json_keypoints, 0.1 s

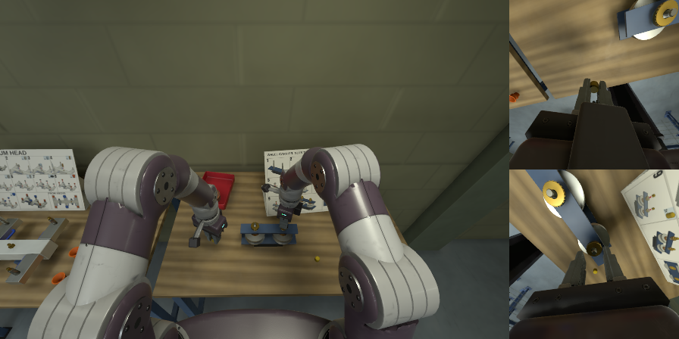R 452 -117 157, 1 0 -100, 92 -38 1, 34. L 378 133 175, 0 0 -100, -45 -90 0, 16. Base. Camera 25 0 835, 72 -1 -70, -1 -100 0
{"right": {"points": [450.6, -117.2, 277.2, 426.9, -106.7, 157.0, 476.8, -127.4, 157.5]}, "left": {"points": [377.9, 132.8, 295.4, 370.4, 116.6, 175.4, 386.4, 148.8, 175.4]}, "base": [0.0, 0.0, 0.000]}

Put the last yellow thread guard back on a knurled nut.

{"right": {"points": [439.7, -136.9, 284.8, 414.3, -129.7, 164.7, 466.5, -143.6, 165.0]}, "left": {"points": [397.9, 96.9, 297.7, 395.0, 86.2, 177.8, 401.8, 105.5, 177.7]}, "base": [0.2, 0.1, 0.000]}
